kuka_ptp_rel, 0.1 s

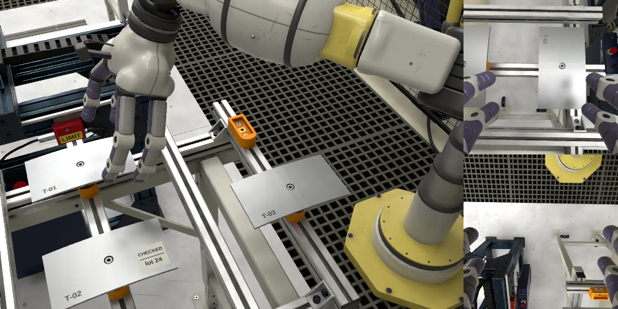R joints 132 10 -91 78 -51 103 126, 576 11 237, 0 0 -100, -59 81 0, 202, tips 29 -117 235, 29 116 235, -29 116 235, -29 -116 235. L joints -44 142 48 65 -75 79 -39, 915 630 148, 35 25 -90, 57 -82 0, 150, tips 29 88 235, 29 -88 234, -29 -88 235, -29 88 235. Torso joints 431. Camera 578 1228 783, 12 -68 -72, -98 -18 1

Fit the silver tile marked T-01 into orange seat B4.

L: PTP_REL {A1 -1.33, A2 1.15, A3 0.03, A4 -2.11, A5 -0.73, A6 -1.71, A7 -0.44}
L: GRIP(150.7)
